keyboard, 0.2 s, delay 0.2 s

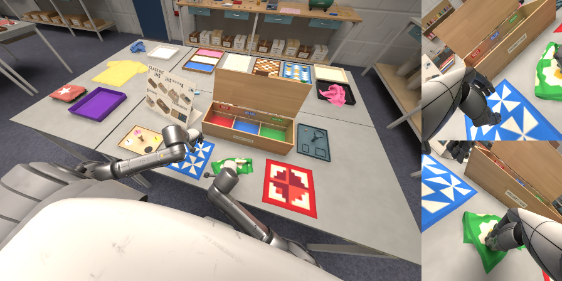R 83 727 297, 0 100 0, 35 0 94, 0, tips 18 48 135, 24 56 136, 6 51 134, -11 52 132. L -78 641 418, 0 100 0, -50 0 -86, 49, tips 13 -18 134, 25 -83 136, 7 -84 135, -11 -84 132. Base. Head 20 54. Camera 744, 0 82 58, 100 0 0

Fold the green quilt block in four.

R> d2 r11 s1 z46 thumb -4 -24 2 index 1 19 1 middle 0 20 1 ring 1 12 -1
